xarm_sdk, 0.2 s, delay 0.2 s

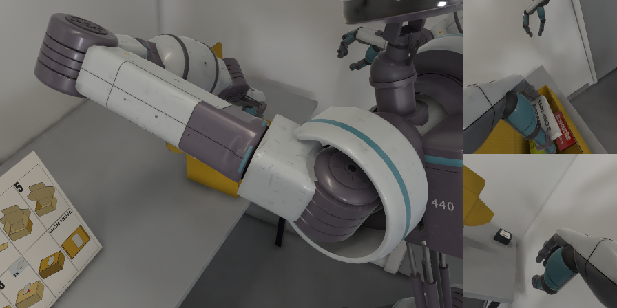R 513 -570 1026, 51 1 -86, 86 2 51, 31, tips 21 32 153, 30 84 155, 6 84 154. L 547 -137 949, 7 1 -100, -28 96 -1, 102, tips 21 5 154, 30 -118 157, 6 -116 155. Base. Camera -192 718 1810, 52 -56 -65, -71 -71 4
right.set_servo_cartesian([513.4, -570.5, 1025.7, 149.0, 0.3, 91.2])
right.set_gripper_position(224)
right.move_thumb(21.1, 32.1, 153.1)
right.move_index(29.9, 83.5, 154.9)
right.move_middle(5.5, 84.2, 154.4)
left.set_servo_cartesian([547.0, -137.3, 949.4, -179.2, 4.1, -163.7])
left.set_gripper_position(725)
left.move_thumb(21.4, 4.9, 154.4)
left.move_index(29.5, -118.2, 156.8)
left.move_middle(6.0, -115.8, 154.9)
base.move(0.0, 0.0, 0.0)

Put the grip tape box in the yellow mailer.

right.set_servo_cartesian([514.1, -570.2, 1025.6, 149.0, 0.3, 91.2])
right.set_gripper_position(223)
right.move_thumb(21.4, 32.9, 152.9)
right.move_middle(5.5, 83.7, 154.5)
left.set_servo_cartesian([547.0, -138.3, 898.5, -179.2, 4.1, -163.7])
left.set_gripper_position(619)
left.move_thumb(20.4, -6.6, 156.5)
left.move_index(29.5, -116.0, 157.2)
left.move_middle(5.7, -106.7, 154.6)
base.move(0.0, 0.1, 0.0)
